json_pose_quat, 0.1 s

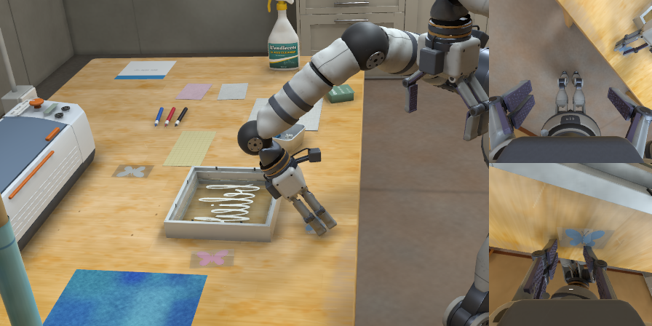R 401 -242 25, -43 34 -84, -53 -85 -7, 46. L 343 -1 308, 0 0 -100, 0 -100 0, 120. Camera 1111 598 773, -47 -74 -48, -82 57 -8
{"right": {"position": [0.401, -0.242, 0.025], "rotation": [0.109, -0.924, 0.253, 0.264], "gripper": 0.046}, "left": {"position": [0.343, -0.001, 0.308], "rotation": [0.001, 1.000, 0.000, 0.001], "gripper": 0.120}}

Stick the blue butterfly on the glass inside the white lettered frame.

{"right": {"position": [0.398, -0.244, 0.018]}, "left": {"rotation": [0.001, 1.000, 0.000, 0.000]}}
